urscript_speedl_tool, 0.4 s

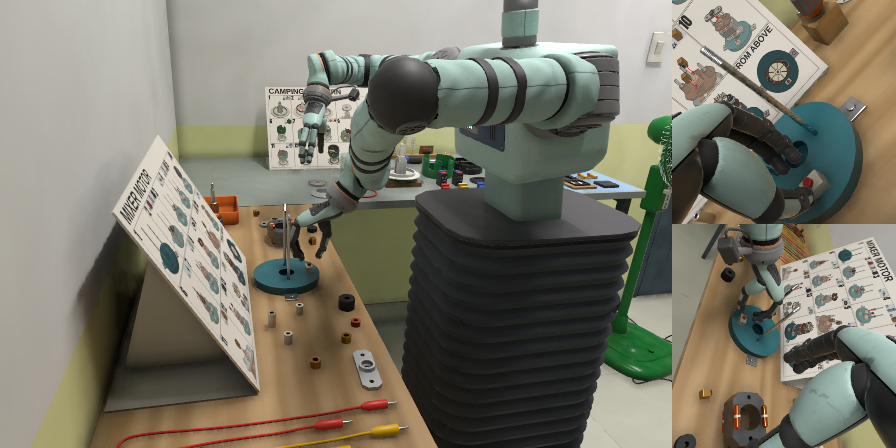R -40 257 1091, 0 100 0, -28 0 -96, 81, tips 13 -10 103, 18 89 104, 3 90 105. L -36 399 865, -2 100 2, 99 2 16, 20, tips 13 -23 104, 20 -56 105, 5 -56 105. Base. Camera 452, 1 36 93, 100 -4 0

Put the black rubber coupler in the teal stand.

speedl(in_tool([0.000, 0.000, 0.000, 0.00, 0.00, 0.00]), a=5) # right
rq_move(0) # right
set_thumb([0.000, 0.000, 0.000]) # right
set_index([0.000, 0.000, 0.000]) # right
set_middle([0.000, 0.000, 0.000]) # right
speedl(in_tool([-0.012, 0.060, -0.008, 0.00, 0.00, -0.02]), a=5) # left
rq_move(178) # left
set_thumb([0.002, 0.012, 0.000]) # left
set_index([0.000, -0.009, 0.000]) # left
set_middle([0.000, -0.008, 0.000]) # left
set_base([0.000, 0.000, 0.000])
